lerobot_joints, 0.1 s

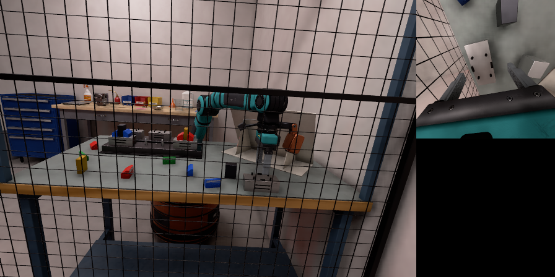R joints -10 32 55 0 93 -66, 948 163 86, 0 0 -100, -97 23 0, 94. Base. Camera 1563 -170 346, -95 20 -25, 19 98 6
{"j1.pos": -10.5, "j2.pos": 31.9, "j3.pos": 55.0, "j4.pos": -0.2, "j5.pos": 92.8, "j6.pos": -66.5, "grip.pos": 85, "forward.pos": 0.0, "left.pos": 0.0, "turn_left.pos": 0.0}

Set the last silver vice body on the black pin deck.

{"j1.pos": -10.5, "j2.pos": 31.9, "j3.pos": 54.9, "j4.pos": -0.2, "j5.pos": 93.0, "j6.pos": -66.0, "grip.pos": 85, "forward.pos": 0.0, "left.pos": 0.0, "turn_left.pos": 0.0}
